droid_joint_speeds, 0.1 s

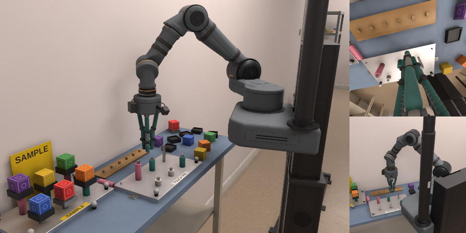R joints 58 -92 41 103 -11 41 6, 461 84 82, 1 1 -100, 30 -96 0, 16. Torso joints 793. Base. Camera 46 1133 543, 27 -92 -29, -96 -28 0

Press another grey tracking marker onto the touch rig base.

[0.77, -0.41, -0.03, 0.30, 0.09, -0.31, -0.28, 1.00, 0.031, 0.000, 0.000, 0.00]
